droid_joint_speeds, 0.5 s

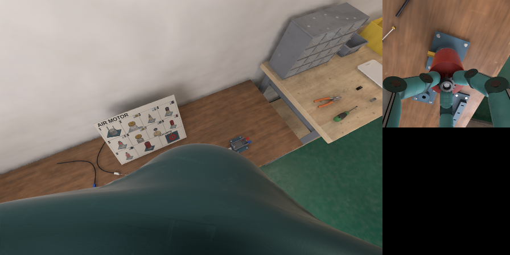R joints -102 6 86 -40 -86 -98, 75 349 123, 0 0 -100, -93 -36 0, 20, tips 0 -18 152, 17 10 152, -15 9 152. Torso joints 843. Base. Camera 91 9 957, 44 6 -90, 14 -99 0

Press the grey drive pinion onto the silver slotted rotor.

[0.00, 0.00, 0.03, 0.00, -0.02, -0.02, 0.81, 0.000, -0.008, 0.000, 0.002, 0.001, 0.000, -0.007, 0.003, 0.000, 0.000, 0.000, 0.000, 0.000]
